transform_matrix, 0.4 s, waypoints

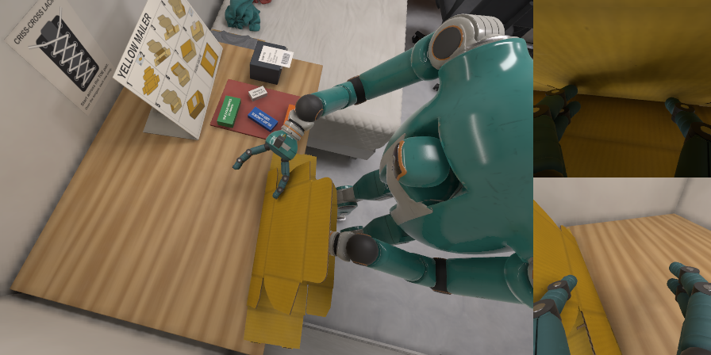R 493 -62 111, 64 64 -42, 73 -67 10, 118, tips 0 -68 146, 12 67 147, -12 67 147. L 440 79 21, 74 -32 -59, 36 93 -6, 111, tips 0 65 146, 12 -64 147, -12 -62 147. Base. Camera 523 163 741, -8 -34 -94, -99 11 5
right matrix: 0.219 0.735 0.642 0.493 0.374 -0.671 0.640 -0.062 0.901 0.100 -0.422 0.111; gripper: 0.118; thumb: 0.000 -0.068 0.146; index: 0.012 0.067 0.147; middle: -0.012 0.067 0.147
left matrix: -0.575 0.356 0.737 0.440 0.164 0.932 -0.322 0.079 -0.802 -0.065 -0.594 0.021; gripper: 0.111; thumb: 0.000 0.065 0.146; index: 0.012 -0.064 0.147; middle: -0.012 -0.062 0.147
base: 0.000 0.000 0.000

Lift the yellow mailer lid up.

right matrix: 0.220 0.736 0.641 0.455 0.374 -0.670 0.641 -0.047 0.901 0.099 -0.423 0.087; gripper: 0.120; thumb: 0.000 -0.070 0.145
left matrix: -0.599 0.358 0.716 0.439 0.163 0.930 -0.328 0.078 -0.784 -0.079 -0.616 0.007; gripper: 0.096; thumb: 0.000 0.059 0.147; index: 0.012 -0.062 0.148; middle: -0.012 -0.063 0.147
